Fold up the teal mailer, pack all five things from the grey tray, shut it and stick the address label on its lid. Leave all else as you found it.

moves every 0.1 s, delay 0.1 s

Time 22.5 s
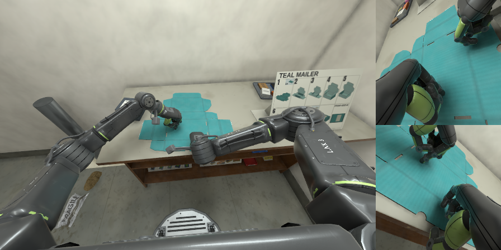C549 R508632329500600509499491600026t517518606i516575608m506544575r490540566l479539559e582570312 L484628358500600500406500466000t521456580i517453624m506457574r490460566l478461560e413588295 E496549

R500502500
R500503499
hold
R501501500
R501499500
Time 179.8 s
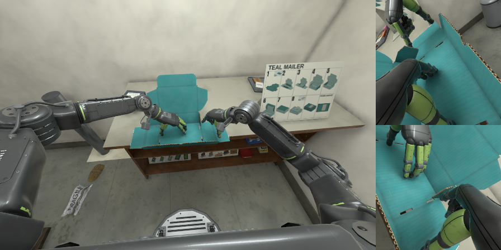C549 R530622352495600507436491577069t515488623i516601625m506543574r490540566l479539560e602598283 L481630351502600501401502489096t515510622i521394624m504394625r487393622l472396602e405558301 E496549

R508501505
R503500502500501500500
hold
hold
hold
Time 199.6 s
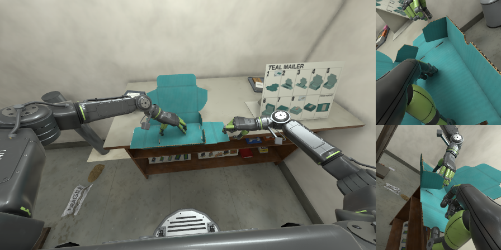C549 R550627344453588506413453511026t516519607i516575608m506543574r490540566l478539560e617589272 L481630351502600501401502488096t516509622i521394624m504394625r487393622l472396602e405558301 E496549

hold
Lm499500501
hold
Lm498500502
hold
hold
Lt500499500
hold
hold
hold
Lm499500501
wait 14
Lm498500500
hold
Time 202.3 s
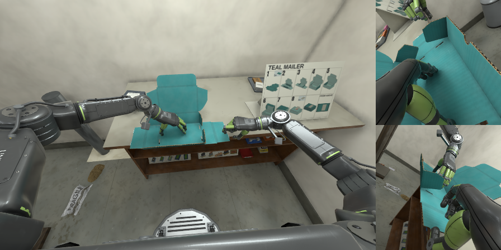C549 R550627344453588506413453511026t516519607i516575608m506543574r490540566l478539560e617589272 L481630351502600501401503488096t516509622i521394624m504394625r487393622l472396602e405558301 E496549

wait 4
Lm499501501
Lm499501502
hold
Lt501499501
hold
hold
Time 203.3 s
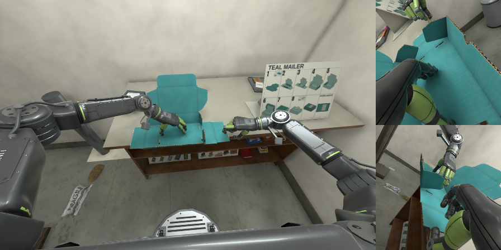C549 R550627344453588506413453511026t516519607i516575608m506543574r490540566l478539560e617589272 L481630351502600501401502488096t516509622i521394624m504394625r487393622l472396602e405558301 E496549

Lt501499500
Lm499500501
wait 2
R499501500
R498504500
R497508500 Lm499500501
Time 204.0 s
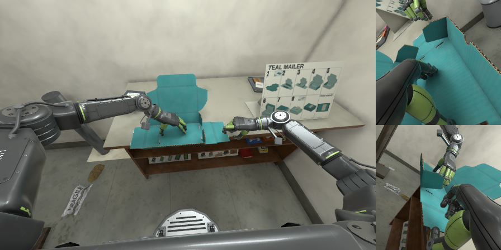C549 R550628344453588506413453511026t516519607i516575608m506543574r490540566l478539560e617590272 L481630351502600501401503488096t516509622i521394624m504394625r487393622l472396602e405558301 E496549

R496510500
R496510500
R496510500 Lm498499500
R496510500
R495510499
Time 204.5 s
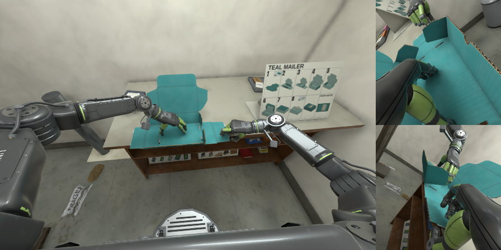C549 R549634344453588506413453511026t516519607i516575608m506543574r490540566l478539560e615592272 L481630351502600501401502488096t516509622i521394624m504394625r487393622l472396602e405558301 E496549

R493507499
R491503498e499499502
R489500498
R488499499
R490500499 Lm499500501
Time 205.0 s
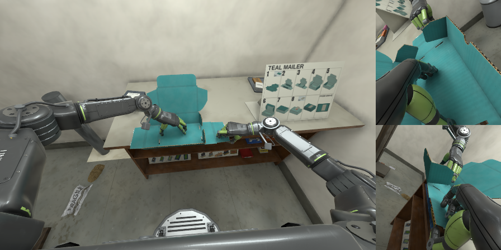C549 R544637344453588506413453511026t516519607i516575608m506543574r490540566l478539560e613594273 L481630351502600501401502488096t516509622i521394624m504394625r487393622l472396602e405558301 E496549

R493499500
hold
R498499500
Lm498500502
hold
hold
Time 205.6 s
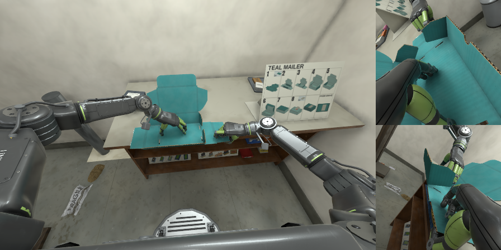C549 R542637344453588506413453511026t516519607i516575608m506543574r490540566l478539560e612595274 L481630351502600501401502488096t516509622i521394624m504394625r487393622l472396602e405558301 E496549

hold
R499493500
R499487500
R498483500500500501500
R497481499500500502500
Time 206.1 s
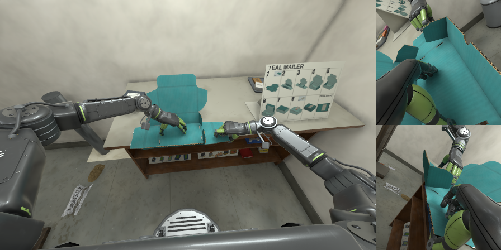C549 R541634344453588507413453511026t516519607i516575608m506543574r490540566l478539560e613594274 L481630351503600501401503488096t516509622i521394624m504394626r487393622l472396602e405558301 E496549

R496479499501500503500 Lm499499500
R495479500501500504500
R493480501500499504500
R491481501500499504500
R490481500501500505500
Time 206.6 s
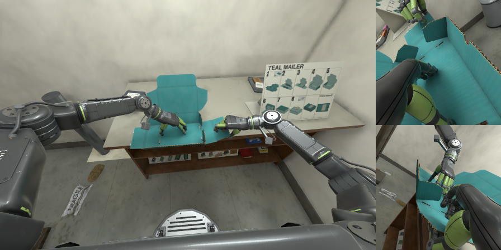C549 R539624344448585507415448510026t516518607i516575608m506543574r490540566l478539560e614592274 L481630351502600501401502488096t516509622i521394624m504394625r487393622l472396602e405558301 E496549

R489481500501500505500
R487483500500500504500
R485485500500500504500e499499505
R484486500501500504500
R485486500501500503500
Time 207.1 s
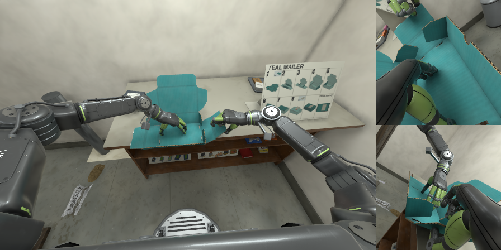C549 R533614345441581508420441510026t516518607i516575608m506543574r490540566l478539560e613592275 L481630351502600501401502488096t516509622i521394624m504394625r487393622l472396602e405558301 E496549

R484486500500500502500t500501499
R483487499500500502500
R482488499 Lm498499501
R482488500500500501500t501501499
R481490500500500502500t500501500
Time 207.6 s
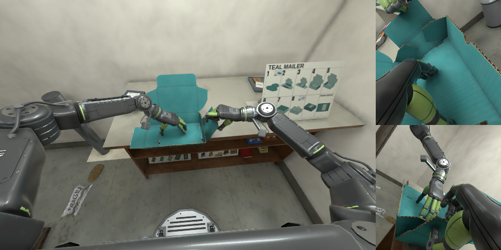C549 R524607345438578508423437509026t516518606i516575608m506543574r490541566l478539560e611592279 L481630351502600501401502488096t516509622i521394624m504394625r487393622l472396602e405558301 E496549

R481492501
R485495501t500501499
R490497500
R495499500 Lm498500501
hold
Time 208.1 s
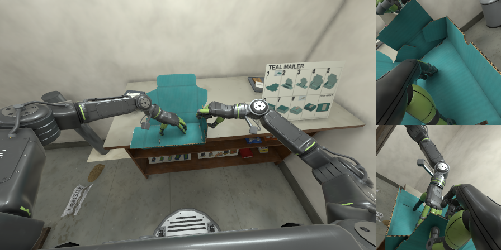C549 R516604345437577508424436509026t517519606i516575608m506544574r490541566l478539560e608593282 L481630351502600501401502488096t516509622i521394624m504393625r487393622l472396602e405558301 E496549

hold
Rt499500500
hold
hold
Lm499500501
Rt500500501
hold
Rt501500501
hold
hold
Rt500499500
Rt499500500
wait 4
Rt500500499
hold
hold
Rt501500500
hold
R500500499m500500501
R507502499500500499500t501500500 Lm498500501
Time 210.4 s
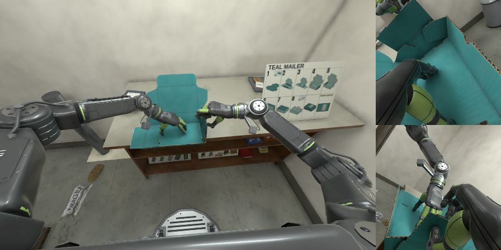C549 R515604345437577508424436509026t517518606i516575608m506543574r490541566l478539560e608593282 L481630351502600501401502488096t516509622i521394624m504393625r487393622l472396602e405558301 E496549

R515504500500500497500t501500500
R521508501499500495500t499500500e510490495
R524512500499500493500
R525516500499500493500
R523519501498500493500
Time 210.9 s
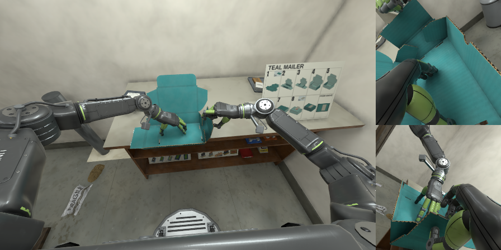C549 R524606346442581508420441510026t516518606i516575608m506544573r490541566l478539560e611590280 L481630351502600501401502488096t516509622i521394624m504393625r487393622l472396602e405558301 E496549

R521521502498500492500t501500500 Lt502499500
R521518502499500492500t500500501 Lm499500501
R523507501500499492500
R525497501499498492500
R521492501499497494500
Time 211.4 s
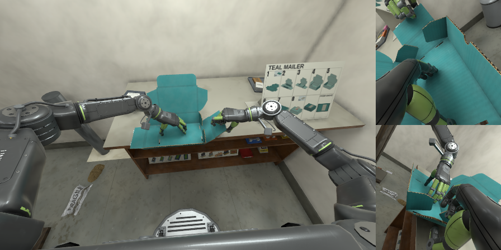C549 R537615346453588506412453510026t516518607i516575608m506543575r490541566l478539560e615587278 L481630351502600501401502489096t516509622i521394624m504393625r487393622l472396602e405558301 E496549

R514493500499498496500t500500499
R506495500500499498500
hold
hold
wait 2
Lm498501501
